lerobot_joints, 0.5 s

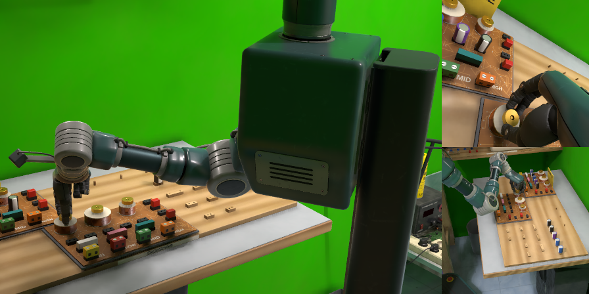R joints 32 18 -40 94 -5 -106 83, 563 -136 59, 0 -1 -100, 60 -80 1, 19, tips 16 28 125, 24 63 125, 6 62 125, -10 43 56, -22 42 51. Torso joints 786. Base. Camera -150 931 705, 31 -88 -36, -94 -35 4
{"j1.pos": 31.6, "j2.pos": 17.8, "j3.pos": -40.0, "j4.pos": 94.4, "j5.pos": -5.0, "j6.pos": -106.4, "j7.pos": 82.8, "grip.pos": 20, "thumb_x.pos": 16.0, "thumb_y.pos": 27.9, "thumb_z.pos": 124.5, "index_x.pos": 23.8, "index_y.pos": 62.5, "index_z.pos": 124.8, "middle_x.pos": 5.8, "middle_y.pos": 62.2, "middle_z.pos": 125.0, "ring_x.pos": -9.9, "ring_y.pos": 43.0, "ring_z.pos": 55.8, "little_x.pos": -22.0, "little_y.pos": 42.2, "little_z.pos": 50.8, "t1.pos": 785.8, "forward.pos": 0.0, "left.pos": 0.0, "turn_left.pos": 0.0}

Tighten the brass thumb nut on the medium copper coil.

{"j1.pos": 30.2, "j2.pos": 36.6, "j3.pos": -42.8, "j4.pos": 103.5, "j5.pos": 22.4, "j6.pos": -72.6, "j7.pos": 42.8, "grip.pos": 34, "thumb_x.pos": 14.8, "thumb_y.pos": 21.0, "thumb_z.pos": 123.8, "index_x.pos": 23.9, "index_y.pos": 70.4, "index_z.pos": 124.8, "middle_x.pos": 5.8, "middle_y.pos": 71.8, "middle_z.pos": 125.1, "ring_x.pos": -9.9, "ring_y.pos": 42.0, "ring_z.pos": 57.8, "little_x.pos": -22.0, "little_y.pos": 41.2, "little_z.pos": 51.8, "t1.pos": 785.6, "forward.pos": -0.1, "left.pos": 0.0, "turn_left.pos": 0.0}
